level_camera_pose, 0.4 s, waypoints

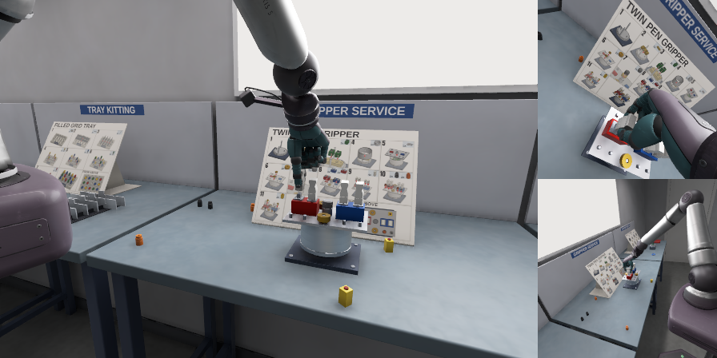R 70 142 604, 0 100 -1, 35 1 94, 9, tips 15 31 125, 16 64 125, 7 45 63, -10 42 56, -22 42 51. Base. Camera 311, 0 23 97, 100 -1 0
R517536401500600499535501594009t500500500i500500500m500500500r500500500l500500500 B500500500

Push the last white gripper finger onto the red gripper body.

R517536401500600499535500594000t502517495i501484495
